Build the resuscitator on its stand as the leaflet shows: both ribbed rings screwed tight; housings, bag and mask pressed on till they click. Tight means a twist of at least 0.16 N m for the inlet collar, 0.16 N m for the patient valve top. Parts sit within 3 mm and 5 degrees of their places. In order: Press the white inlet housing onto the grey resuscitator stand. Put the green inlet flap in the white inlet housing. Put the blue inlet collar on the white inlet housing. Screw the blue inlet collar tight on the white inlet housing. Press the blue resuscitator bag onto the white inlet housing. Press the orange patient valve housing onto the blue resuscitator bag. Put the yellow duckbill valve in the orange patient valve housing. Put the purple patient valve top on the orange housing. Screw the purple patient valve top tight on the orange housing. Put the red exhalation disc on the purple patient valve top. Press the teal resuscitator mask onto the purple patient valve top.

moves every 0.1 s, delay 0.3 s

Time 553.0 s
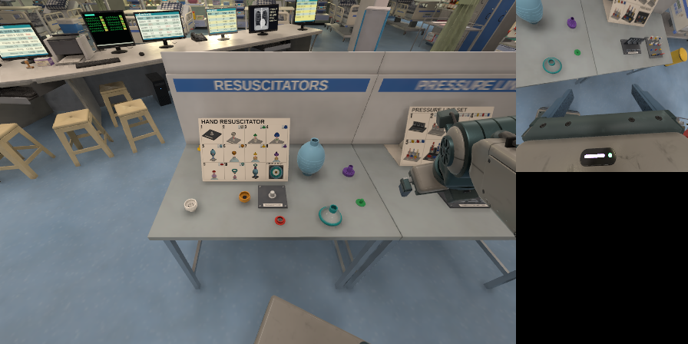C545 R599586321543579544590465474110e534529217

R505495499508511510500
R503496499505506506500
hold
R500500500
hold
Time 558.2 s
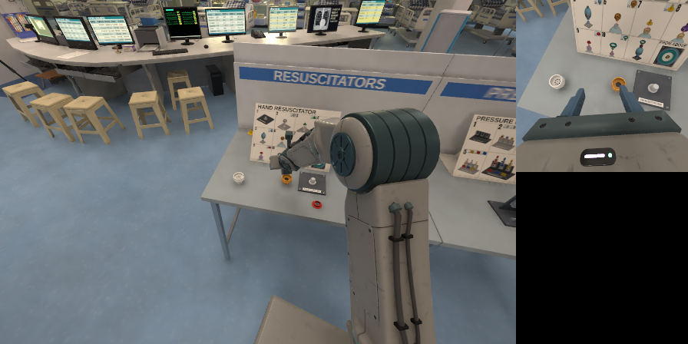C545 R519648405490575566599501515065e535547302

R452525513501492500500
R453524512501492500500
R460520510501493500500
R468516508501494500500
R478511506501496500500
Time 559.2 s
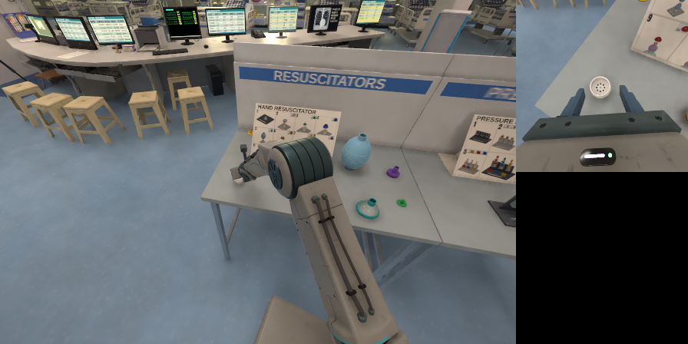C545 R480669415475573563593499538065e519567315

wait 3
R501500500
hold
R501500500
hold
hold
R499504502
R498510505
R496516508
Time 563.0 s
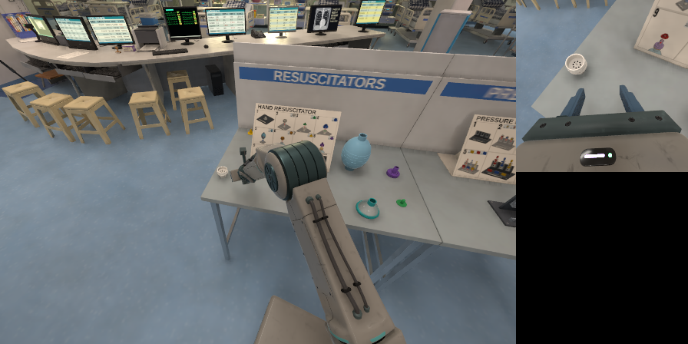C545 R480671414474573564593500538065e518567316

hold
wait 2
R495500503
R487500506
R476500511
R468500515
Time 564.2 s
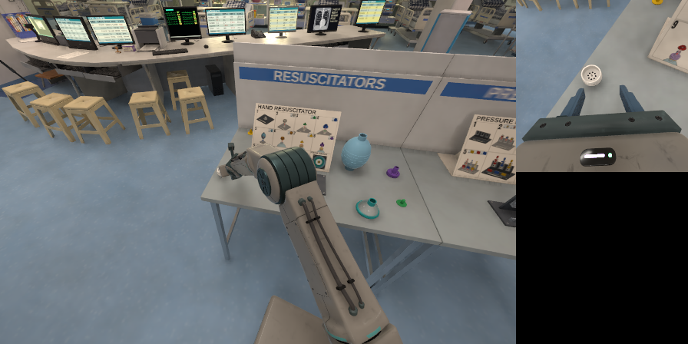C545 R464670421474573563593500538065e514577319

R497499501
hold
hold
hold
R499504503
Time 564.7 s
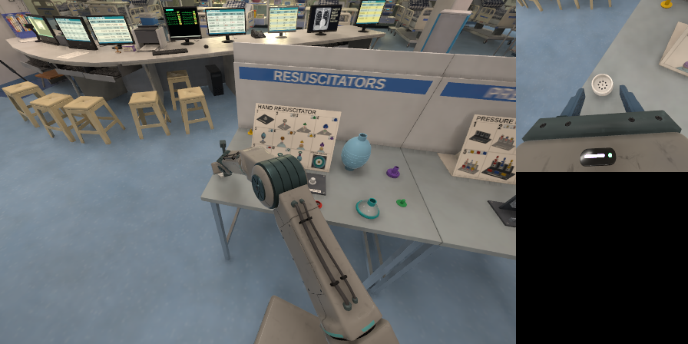C545 R459670424474573563593500538065e512581321

R497508507
R496514512
R495516514
R495515514
R495511511
R497507507
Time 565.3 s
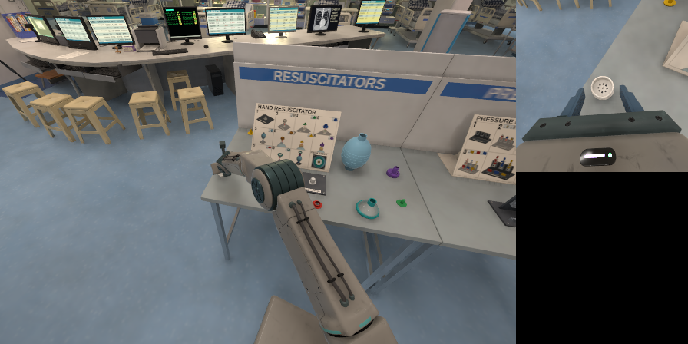C545 R457675428474573563593500538065e512589324

R498505504
hold
hold
hold
R500499500500500500472
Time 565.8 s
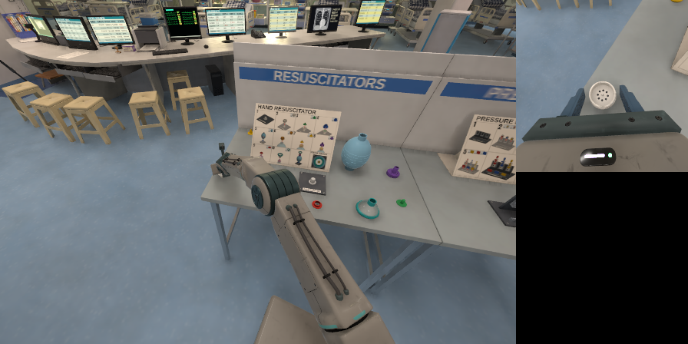C545 R456679431474573563593500538065e511597326

hold
hold
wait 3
R502491500
R506483499500501500500
R522481497500503500500
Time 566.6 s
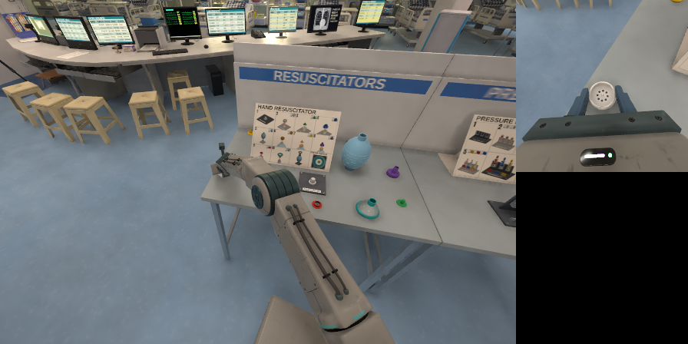C545 R456679432474573563593500538049e511597326

R539485495500505500500
R551487494500506500500
R554487493500506500500
R554489493499506500500
R554489493499507500500
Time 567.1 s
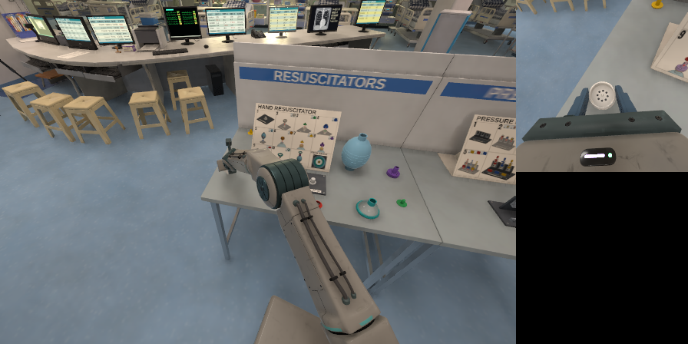C545 R470671430478573565595500532049e516583323

R553489493500507499500
R553488493500507499500
R554488493500507500500
R555489493500507500500
R554489493500506500500
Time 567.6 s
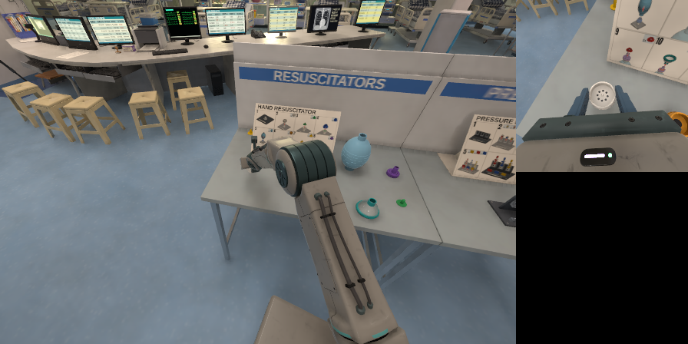C545 R498665427486573567598500520049e525569319

R553489494499506500500
R554488494499506500500
R554488493500507500500
R553489493500507500500
R553491493500507500500
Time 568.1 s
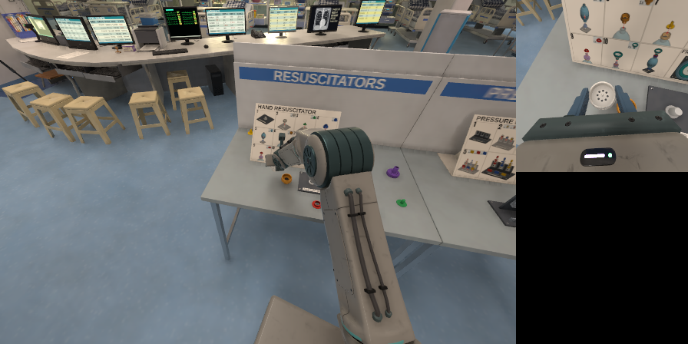C545 R526659423494573568600500509049e538560315

R552498494500506500500
R551506494500506500500
R547515494500506500500
R541520495500506500500
R530517496500505499500
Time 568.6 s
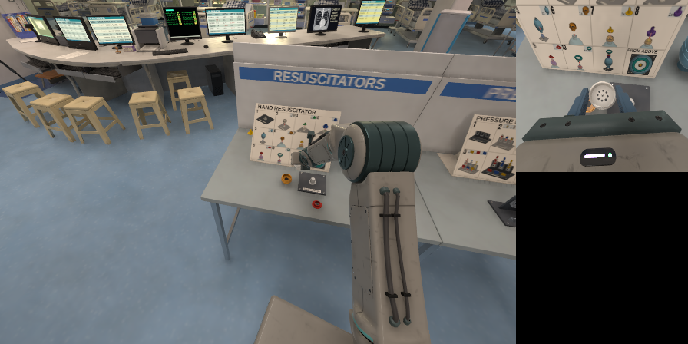C545 R553656420502573568600500497049e551556313

R518511498
R508504499500501500500
R503501499
hold
hold
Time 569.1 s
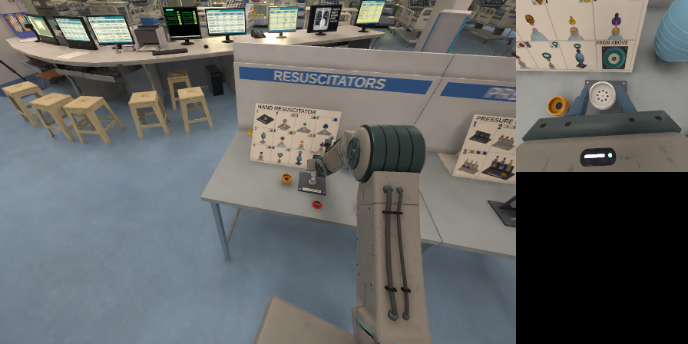C545 R567664418507573568600500490049e555559315

hold
R500505501
R500511501
R500516501e491510508
R500516501
R499513501
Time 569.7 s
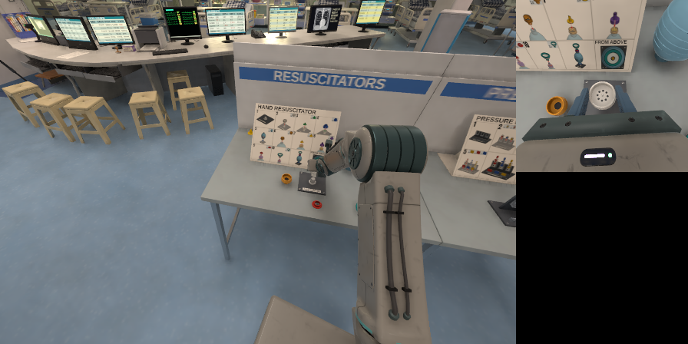C545 R567665418507573568600500490049e555560316

R500508501
hold
hold
hold
hold
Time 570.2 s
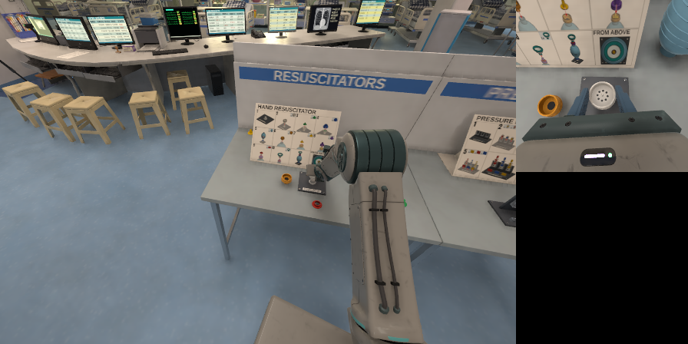C545 R567671419506573568600500490049e552564319

R501504500
R501508500
R500511500
R500512500
R500511500
R501509500
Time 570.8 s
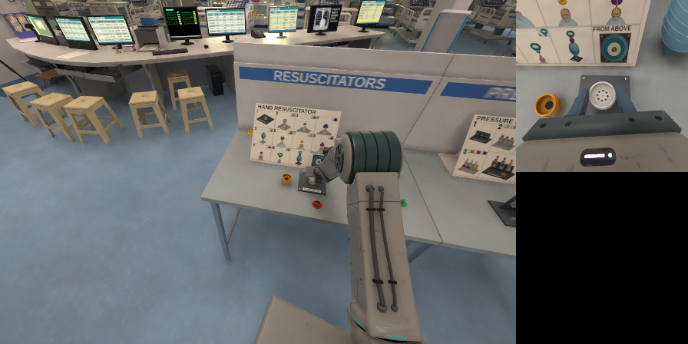C545 R567675419506573568600500490049e551565320

hold
hold
hold
R501505500
R501503500
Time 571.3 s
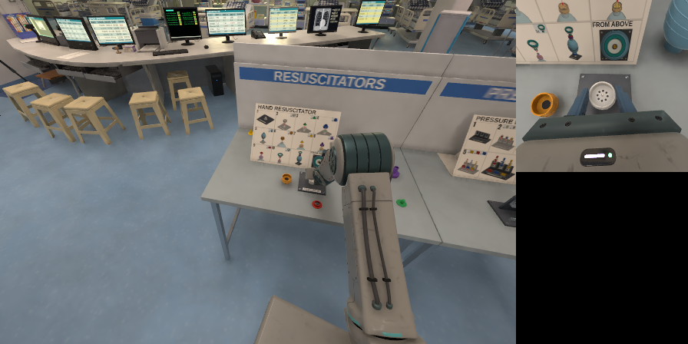C545 R567675419507572569600500490049e550567322

R501500500
R500498500
hold
hold
hold
hold
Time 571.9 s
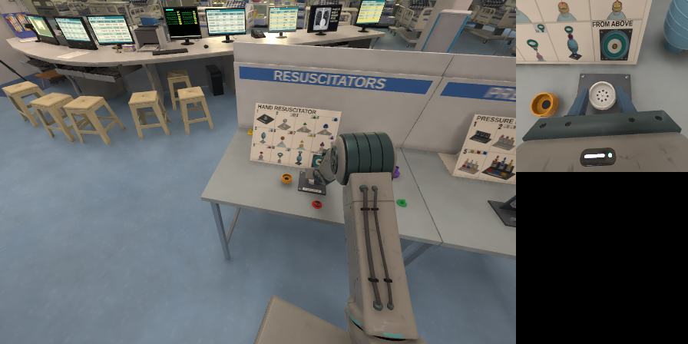C545 R567675419507573568600500490049e550566321

hold
R501498500500500500515
R501498500500500500514
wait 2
R499498497
R499493493
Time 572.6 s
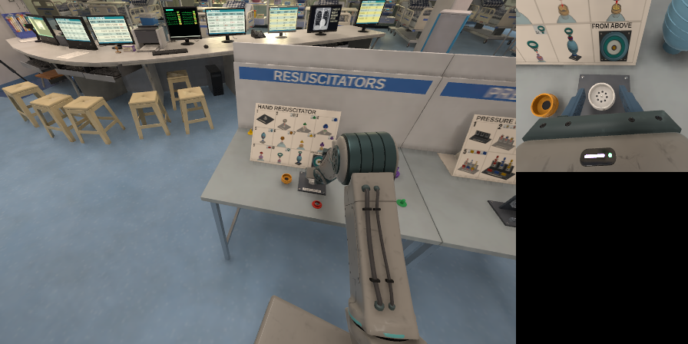C545 R567675419507573568600500490063e551566321

R499486487
R501481481500501500500
R511479478500503500465
R527483480500505500500
R542487482500507500500
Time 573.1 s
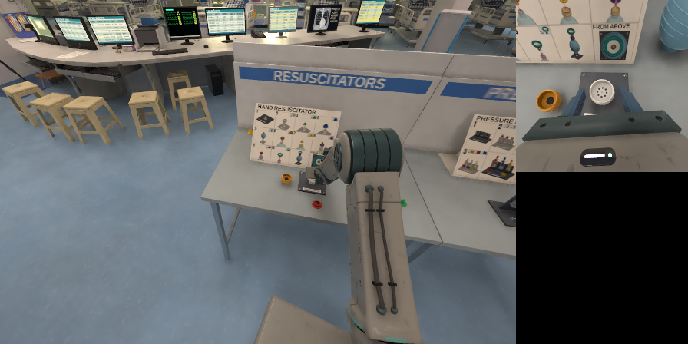C545 R567670414507573568599500490063e550560317

R549489483500508500500
R550489483499508500500
R550490483499509500500
R550492483500509500500
R549494483500509500500
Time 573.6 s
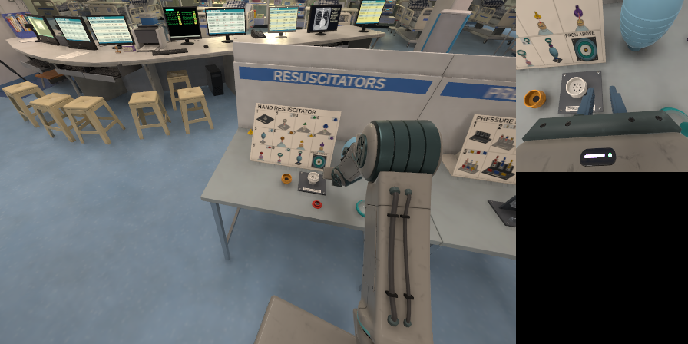C545 R587662404515573566598500478028e558553310

R550497484500509500500
R550501484500509500500
R550506484500509500500
R549509483499509500500
R549511483499509500500
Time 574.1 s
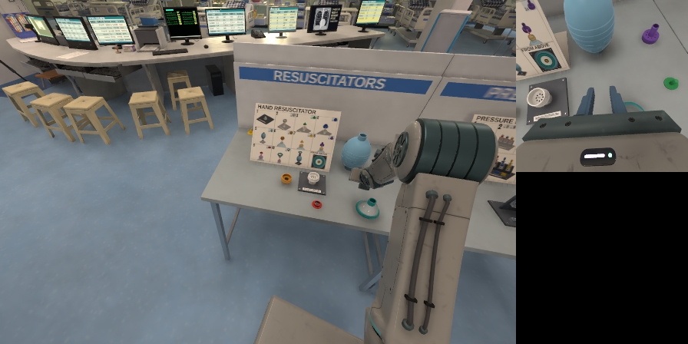C545 R614660396526573563593500462028e570552306

R549513483500509500500e520512504
R549515483500509500500e521514505
R547516484500508500500e522515504
R543514486500507500500
R536512488500507500500
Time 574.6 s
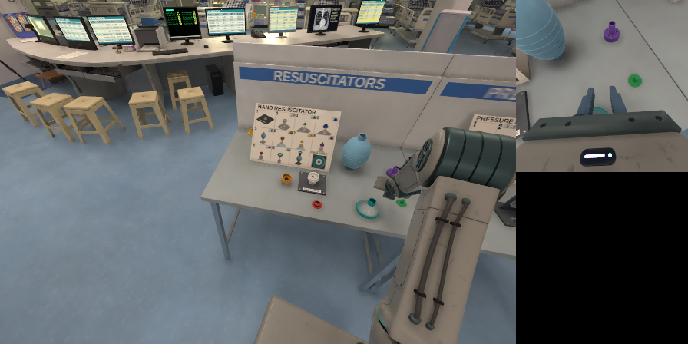C545 R639666387535574557585500448028e582557306

R526508491500505500500
R517505494500503500500
R509503497
R503501499500501500500
R500500500
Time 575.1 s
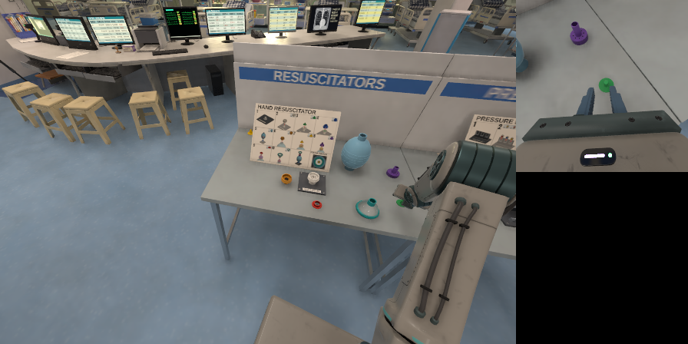C545 R656672381540574554580500440028e591563306

hold
hold
hold
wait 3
R499500499
hold
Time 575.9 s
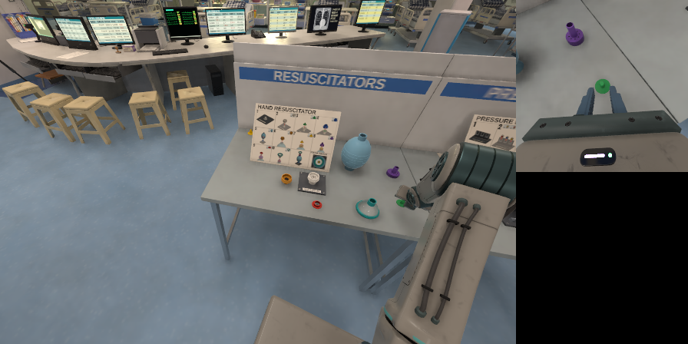C545 R657672381541574553579500439028e591563307

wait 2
R502504503
R504509506
R507515509
R509517511
R509517511
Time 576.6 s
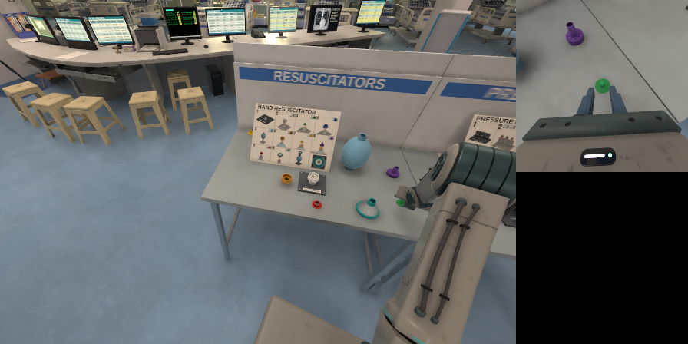C545 R657673382541574553579500439028e592565308

R507514509
R505509506
R503504504
R502502502
hold
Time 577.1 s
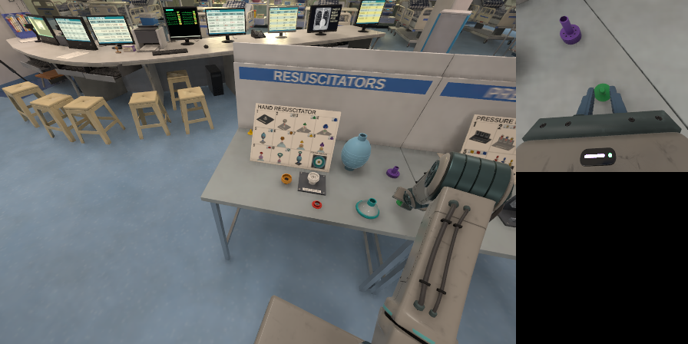C545 R661681387541574553579500439028e596573311

R500500500
R499500500500500500472
hold
hold
R500500500
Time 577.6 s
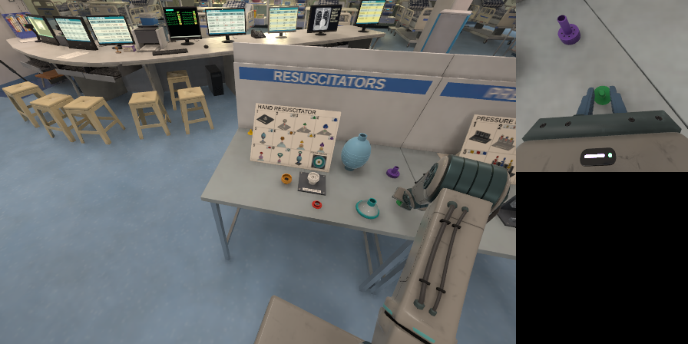C545 R662682387541574553579500439028e596574312

hold
hold
R499491500
R495483502500499500500
R479479507500496500500
R463483512500494500500
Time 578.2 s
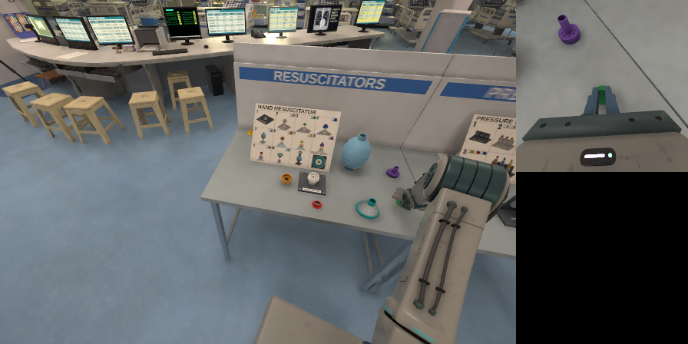C545 R661680387541574553579500439011e596573311

R452485516500492500500
R450485517500491500500
R450485517500491500500
R449486517500491500500
R449488517500491500500
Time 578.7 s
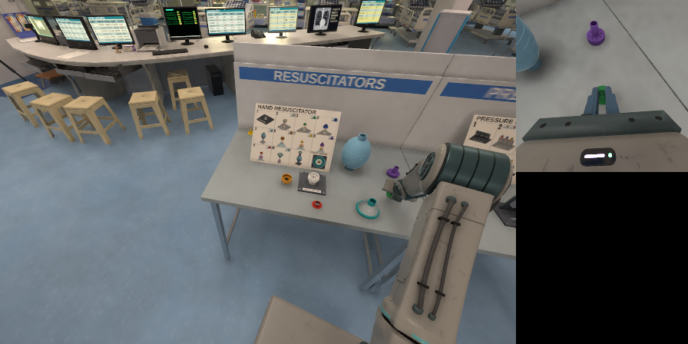C545 R643672394535574558585500448011e587564310

R449489517500491500500
R449491517500491500500
R448492517500491500500
R448494517500491500500
R448496517499491500500
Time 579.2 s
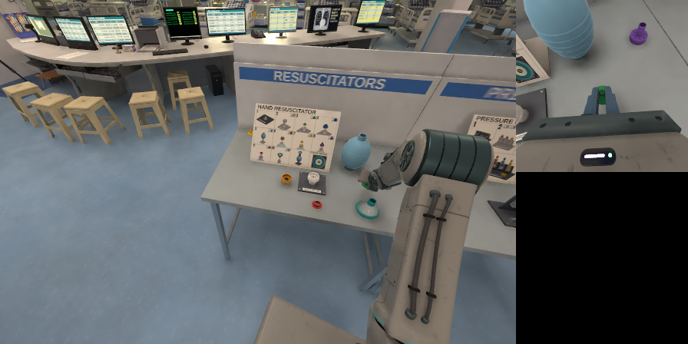C545 R616666403525574563593500462011e574558311

R448498517500491500500
R448498518500492501500
R448499517500492501500
R451500516500492500500
R457501514500492500500
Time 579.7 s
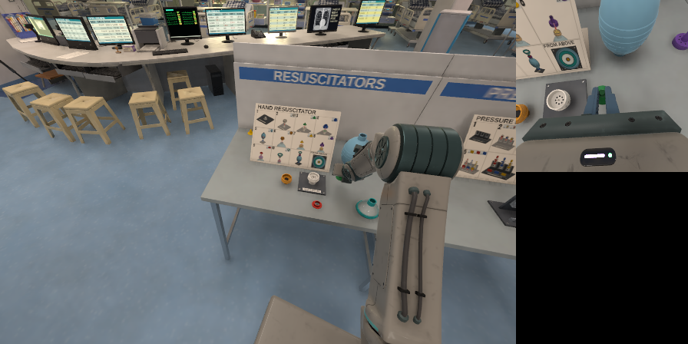C545 R589664411515574565597500477011e563557313

R465500512500494500500
R476500507500496500500
R485499504500497500500
R494499502
hold
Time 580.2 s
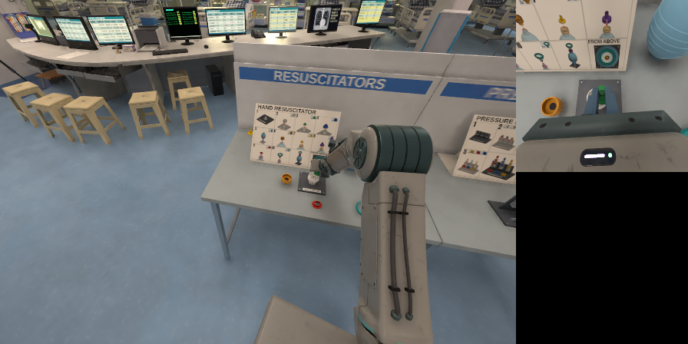C545 R569664418507574567599500489011e556559315

hold
hold
R500500500
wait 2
R500505499
R501510498500500499500
R501513498
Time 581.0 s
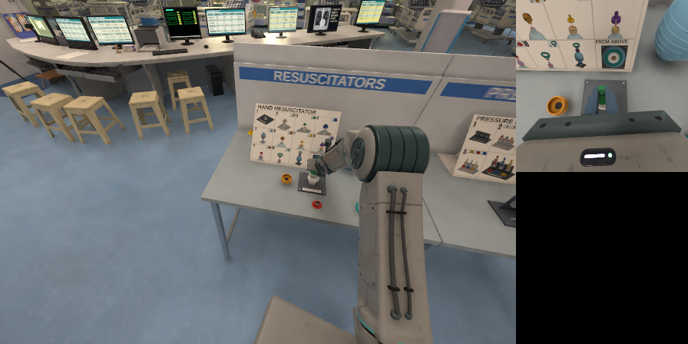C545 R567664419506574567600500490011e556559315

R501512499500500499500
R500509499
R500505500
R500502500
hold
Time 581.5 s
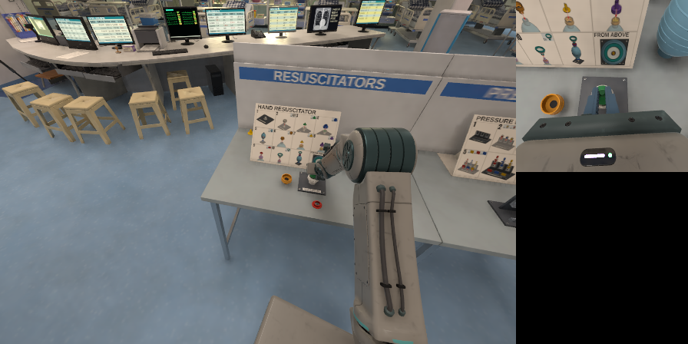C545 R567669418507574567600499491011e553562318

hold
R500504500
R500507500e493505504
R500507500e493505504
R500507500
hold
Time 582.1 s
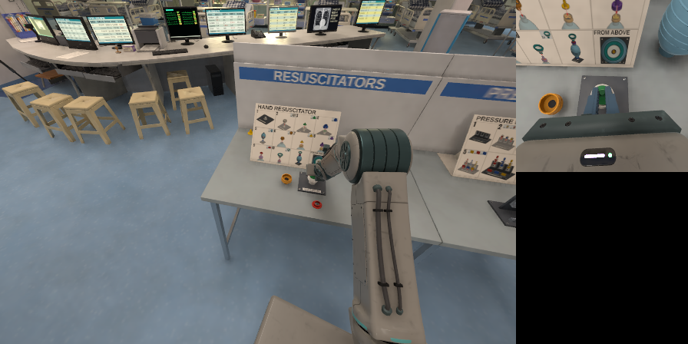C545 R567671418507574567600499491011e552563319

R501501500
hold
hold
R501501500500500500514
R501501500500500500510
hold
